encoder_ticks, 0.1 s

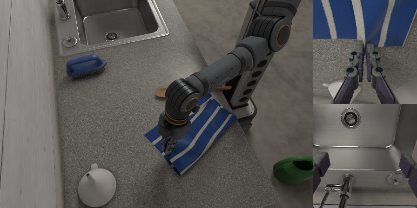R joints 51 0 56 0 -107 0, 641 -215 160, 0 0 -100, 0 100 0, 106. L joints 34 34 52 23 -79 9, 577 537 58, 17 14 -98, -48 88 4, 3. Torso joints 876. Camera 691 818 765, -15 -53 -84, -96 28 0
2628,2048,2687,2048,830,2048,106,2439,2432,2644,2313,1146,2149,3,876

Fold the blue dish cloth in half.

2629,2049,2685,2049,831,2048,106,2446,2398,2738,2219,1046,2196,5,876
